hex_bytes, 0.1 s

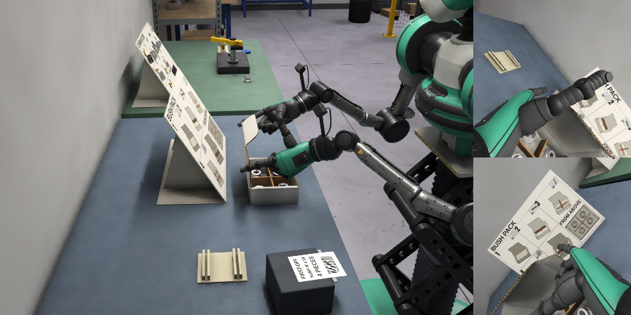R 69 556 1247, -51 26 -82, -75 33 57, 80, tips 15 -12 123, 25 133 109, 5 33 95, -10 40 66, -22 39 60. L 68 559 1090, -59 26 76, 69 -34 64, 50, tips 123 -19 41, 25 -132 109, 6 -36 72, -9 -33 67, -20 -34 62. Base. Camera 717, 0 47 89, 100 1 0

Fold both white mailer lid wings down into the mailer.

7FA7F98257E38058062CB8008008008028127F18017F67ED80080080080080080080980C8298008008007AD800800800800800800800800800800800800800800800800800800
